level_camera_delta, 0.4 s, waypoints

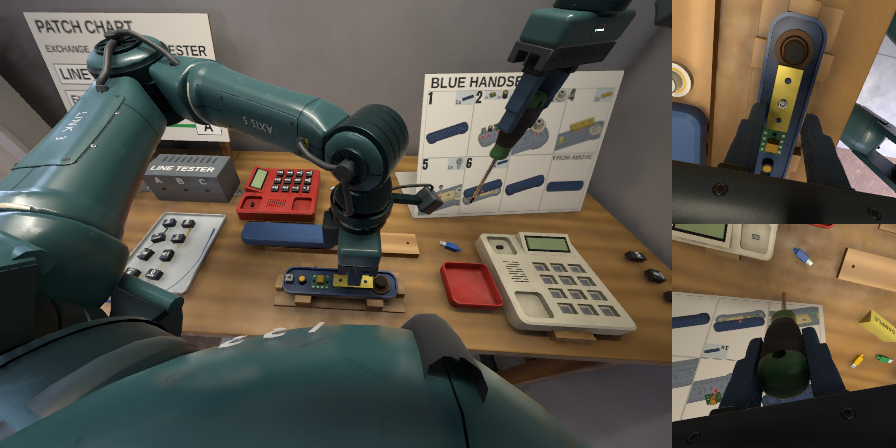R 273 145 340, 0 100 1, -93 0 -37, 32. L 30 314 190, 1 100 1, -7 1 -100, 31. Base. Head 21 48. Camera 396, 0 74 67, 100 0 0

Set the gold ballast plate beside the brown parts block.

R500500500500500500469 L500538502500499501500 B500500500
